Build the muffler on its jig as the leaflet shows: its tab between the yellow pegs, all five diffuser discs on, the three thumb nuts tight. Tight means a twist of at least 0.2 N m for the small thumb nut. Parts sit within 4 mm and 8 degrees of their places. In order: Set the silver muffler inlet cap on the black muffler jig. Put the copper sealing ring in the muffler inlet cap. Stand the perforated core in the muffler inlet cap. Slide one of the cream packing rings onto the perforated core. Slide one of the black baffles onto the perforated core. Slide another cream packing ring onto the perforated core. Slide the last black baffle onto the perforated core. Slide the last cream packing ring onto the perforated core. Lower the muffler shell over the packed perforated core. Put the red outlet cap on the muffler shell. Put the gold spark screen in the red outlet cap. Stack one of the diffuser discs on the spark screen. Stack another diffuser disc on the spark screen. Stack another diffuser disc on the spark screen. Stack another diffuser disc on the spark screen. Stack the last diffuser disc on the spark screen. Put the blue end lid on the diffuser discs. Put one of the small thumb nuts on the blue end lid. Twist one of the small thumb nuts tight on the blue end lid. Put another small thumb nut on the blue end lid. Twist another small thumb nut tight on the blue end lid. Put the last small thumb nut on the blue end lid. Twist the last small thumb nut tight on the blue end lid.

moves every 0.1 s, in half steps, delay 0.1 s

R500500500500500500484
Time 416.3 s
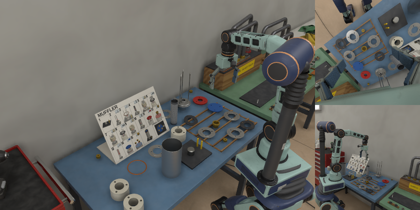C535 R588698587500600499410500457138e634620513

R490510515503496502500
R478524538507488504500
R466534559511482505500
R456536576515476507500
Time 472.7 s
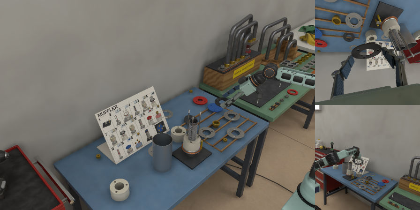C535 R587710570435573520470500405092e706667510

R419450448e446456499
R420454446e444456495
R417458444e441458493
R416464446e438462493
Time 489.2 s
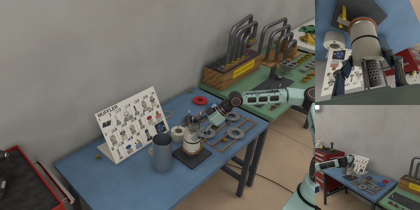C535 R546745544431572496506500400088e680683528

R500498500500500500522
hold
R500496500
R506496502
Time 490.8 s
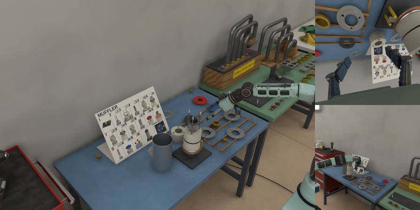C535 R569744586436572527460499408110e688676524

R467540595503536499500
R464548593502534501500
R460552584502532501500
R460550569503526499500
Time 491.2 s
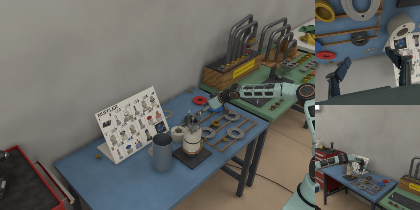C535 R562754607446572542438499422110e669678528

R466538549503518499500
R476530530503512499500
R489516514
hold
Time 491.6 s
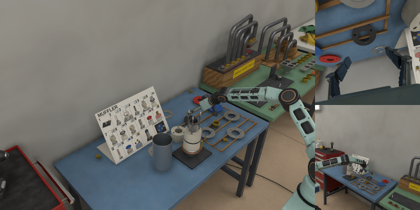C535 R556763619453573550427499432110e653685530

hold
hold
hold
hold
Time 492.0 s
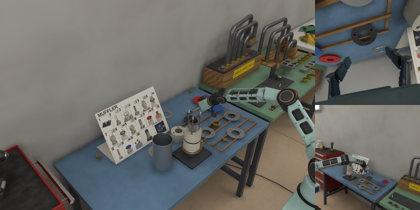C535 R555763619453572551427500432110e652685530

R495530504498502499497e492524505
R491558506e485544509
R490572505498500499500e483548508
R496564502e484538506
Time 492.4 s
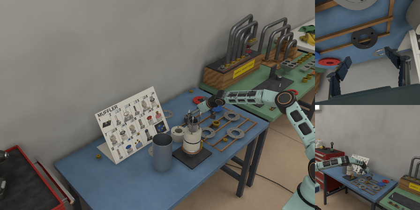C535 R554770620454573550426500433107e650690531

R499548502
R500532500500500500500
R500514500
hold
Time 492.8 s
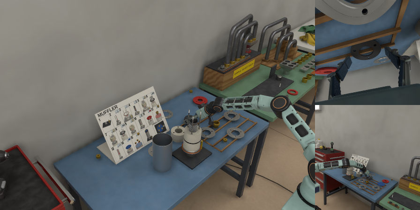C535 R553780620454573550426500433107e648697532

hold
hold
R500500500500500500481
hold
hold
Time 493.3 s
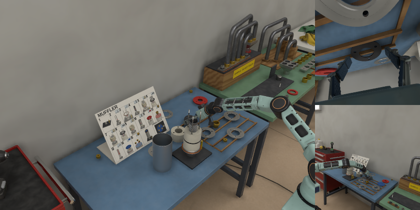C535 R553781620454573550426500433107e648697532

hold
hold
hold
R501484498500500500494
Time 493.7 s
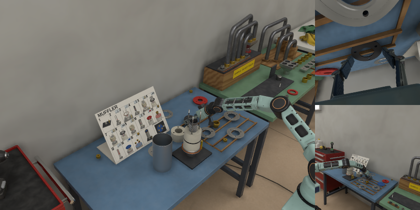C535 R553781620454573550426500433092e648697532

R500454493
R498424484
R497410472497500498500
R496406462495500497500e517438485
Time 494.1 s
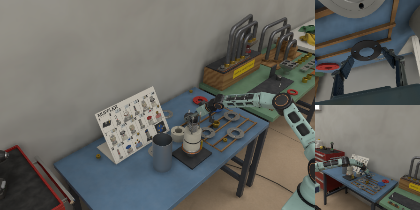C535 R553772618454573550426500433092e649690531

R494406453496500495500
R494408451496498495500
R491408447495498497500
R494414444495500497500
